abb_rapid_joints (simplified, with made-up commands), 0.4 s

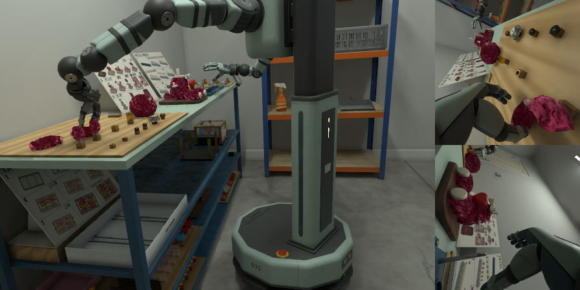R joints 76 39 41 55 -71 -19 -108, 631 -193 899, 81 46 -38, -10 73 67, 81, tips 13 -11 103, 18 89 104, 3 89 105, -11 90 102. L joints 135 84 -19 45 -29 -65 -120, 326 674 835, 29 18 -94, -52 85 0, 54, tips 13 -6 104, 20 -73 105, 5 -73 105, -8 -34 55. Torso joints 710. Base. Camera -676 1108 1026, 67 -68 -28, -72 -69 -7
T_ROB_R: MoveAbsJ [75.6,38.7,40.7,54.8,-70.6,-19.0,-107.8], v10, fine, tool0;
T_ROB_R: g_MoveTo 80.6;
T_ROB_R: Set_thumb [12.6,-10.7,103.2];
T_ROB_R: Set_index [17.7,89.3,104.2];
T_ROB_R: Set_middle [3.0,89.5,105.4];
T_ROB_R: Set_ring [-10.5,89.9,102.2];
T_ROB_L: MoveAbsJ [135.1,83.9,-19.4,45.2,-29.1,-64.9,-119.8], v10, fine, tool0;
T_ROB_L: g_MoveTo 54.4;
T_ROB_L: Set_thumb [12.7,-5.8,104.3];
T_ROB_L: Set_index [19.8,-72.5,105.0];
T_ROB_L: Set_middle [5.0,-73.0,105.0];
T_ROB_L: Set_ring [-8.2,-33.6,55.2];
Set_torso [709.5];
Set_base [0.0,0.0,0.0];

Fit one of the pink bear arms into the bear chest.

T_ROB_R: MoveAbsJ [75.7,38.7,40.7,54.9,-70.7,-19.0,-107.8], v10, fine, tool0;
T_ROB_R: Set_thumb [12.5,-10.2,103.3];
T_ROB_R: Set_index [17.8,89.0,104.3];
T_ROB_R: Set_middle [2.9,89.7,105.4];
T_ROB_R: Set_ring [-10.6,89.9,102.2];
T_ROB_L: MoveAbsJ [108.2,85.7,17.3,43.8,-6.0,-66.0,-138.9], v400, fine, tool0;
T_ROB_L: g_MoveTo 54.8;
T_ROB_L: Set_thumb [12.6,-5.2,104.3];
T_ROB_L: Set_index [19.7,-72.7,105.0];
T_ROB_L: Set_middle [5.0,-73.3,104.8];
T_ROB_L: Set_ring [-8.2,-33.9,54.9];
Set_base [0.0,-0.1,0.0];
